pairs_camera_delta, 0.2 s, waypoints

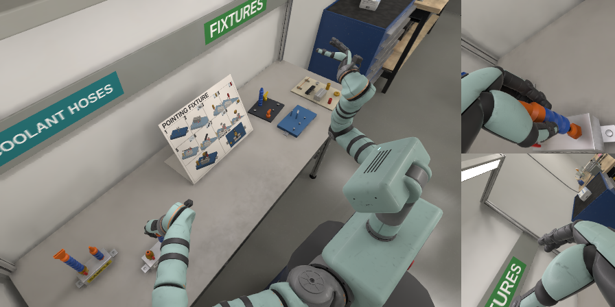R 314 -353 883, -72 -63 28, 67 -53 53, 81, tips 13 -10 103, 18 89 104, 3 90 105. L -233 268 893, 0 62 78, 99 12 -10, 14, tips 14 -25 104, 20 -51 105, 5 -52 105. Base. Camera 982, 0 -63 -78

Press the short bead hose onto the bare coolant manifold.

R: position x=+0 y=-1 z=+1 rotation rx=+0.0 ry=-0.1 rz=+0.0 | L: position x=+0 y=+10 z=+10 rotation rx=+0.3 ry=-0.5 rz=+0.3 grip=-14 thumb thumb_x=+3 thumb_y=-26 thumb_z=-11 index index_x=-3 index_y=+15 index_z=-6 middle middle_x=-1 middle_y=+12 middle_z=-5 | base forward=+0 left=+0 turn_left=+0.0
